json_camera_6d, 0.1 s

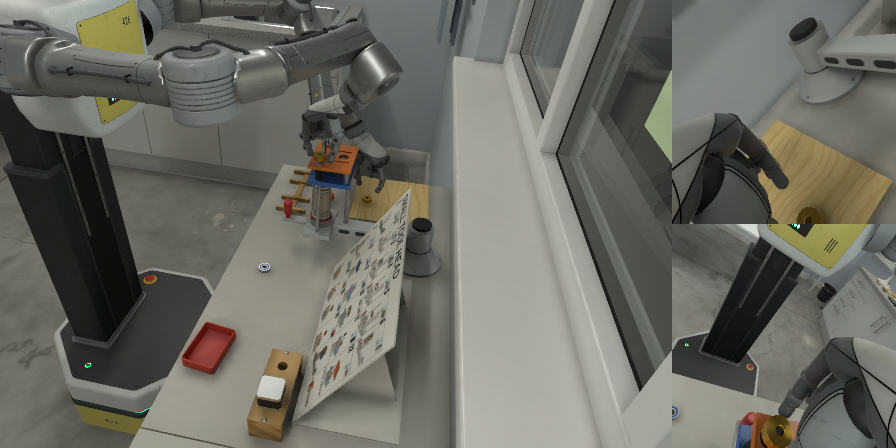R -35 -154 1051, -6 79 61, -85 -36 38, 20, tips 15 26 134, 16 75 135, 7 48 69, -11 46 61. L 93 -111 1370, -5 79 61, -86 -35 37, 28, tips 14 -20 134, 17 -81 135, 7 -47 80, -11 -44 71. Base. Camera 816, 5 -79 -61
{"right": {"position": [-0.035, -0.154, 1.051], "rotation": [-0.520, 0.498, -0.694, -0.852, -0.357, 0.383], "gripper": 0.020, "thumb": [0.015, 0.026, 0.134], "index": [0.016, 0.075, 0.135], "middle": [0.007, 0.048, 0.069], "ring": [-0.011, 0.046, 0.061]}, "left": {"position": [0.093, -0.111, 1.370], "rotation": [-0.509, 0.504, -0.697, -0.859, -0.349, 0.375], "gripper": 0.028, "thumb": [0.014, -0.020, 0.134], "index": [0.017, -0.081, 0.135], "middle": [0.007, -0.047, 0.080], "ring": [-0.011, -0.044, 0.071]}, "base": [0.000, 0.000, 0.000]}

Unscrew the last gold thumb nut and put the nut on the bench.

{"right": {"position": [-0.036, -0.154, 1.051], "rotation": [-0.708, 0.398, -0.584, -0.704, -0.466, 0.536], "gripper": 0.019, "thumb": [0.015, 0.026, 0.135], "index": [0.015, 0.075, 0.135], "middle": [0.007, 0.046, 0.077], "ring": [-0.011, 0.045, 0.067]}, "left": {"position": [0.093, -0.111, 1.371], "rotation": [-0.509, 0.505, -0.697, -0.859, -0.349, 0.375], "gripper": 0.028, "thumb": [0.014, -0.020, 0.134], "index": [0.017, -0.081, 0.135], "middle": [0.007, -0.047, 0.080], "ring": [-0.011, -0.044, 0.071]}, "base": [0.000, 0.000, 0.000]}
